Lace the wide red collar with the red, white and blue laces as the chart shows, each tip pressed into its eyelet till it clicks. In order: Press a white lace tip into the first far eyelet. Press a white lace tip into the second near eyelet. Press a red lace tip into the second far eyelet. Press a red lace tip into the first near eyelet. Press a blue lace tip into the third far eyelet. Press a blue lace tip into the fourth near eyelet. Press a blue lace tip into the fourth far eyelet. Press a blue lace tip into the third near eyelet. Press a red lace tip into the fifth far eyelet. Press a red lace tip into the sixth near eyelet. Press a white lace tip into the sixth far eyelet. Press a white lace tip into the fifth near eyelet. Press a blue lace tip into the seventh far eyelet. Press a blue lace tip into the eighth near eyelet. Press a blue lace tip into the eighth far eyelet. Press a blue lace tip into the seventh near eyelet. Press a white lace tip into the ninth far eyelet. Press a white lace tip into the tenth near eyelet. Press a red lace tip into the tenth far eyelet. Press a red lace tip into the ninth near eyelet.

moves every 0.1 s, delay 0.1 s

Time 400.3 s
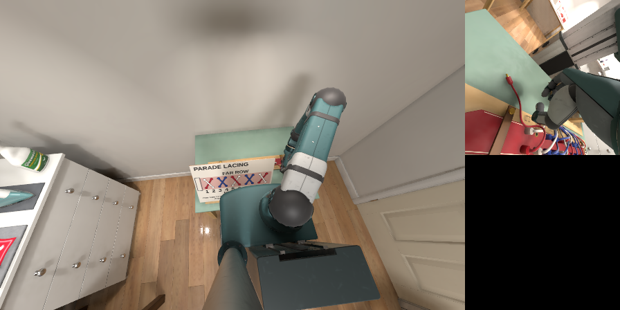C563 R575726340479598499480495402008t517530606i518563608m506544574e575592343 E494563

R501506496501506494500
R500502498
hold
R500500500500500500500
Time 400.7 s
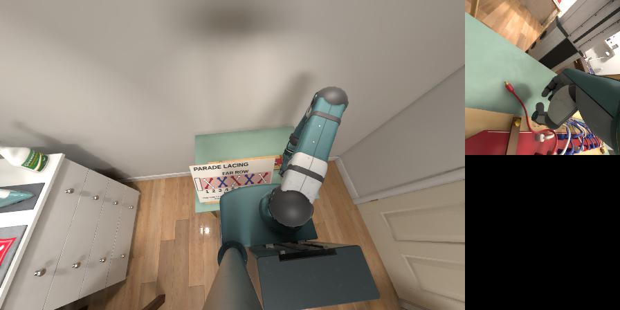C563 R576729338491599503468500405008t517530606i518563608m506544574e576591342 E494563

R501501500
R510507497500504500500
R520514494500508500500
R525517493500509500500
